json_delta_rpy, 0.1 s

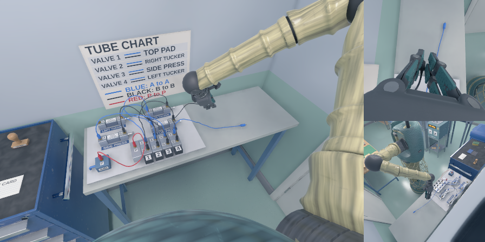R 695 -355 196, 27 -51 -82, -90 17 -40, 14. Base. Head -18 47. Camera 127 -26 764, 65 -21 -73, -31 -95 0

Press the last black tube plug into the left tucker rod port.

{"arm": {"position": {"x": -7.3, "y": 17.7, "z": 11.3}, "rotation": {"roll": 3.0, "pitch": -3.6, "yaw": -6.5}, "grip": 0.00}}
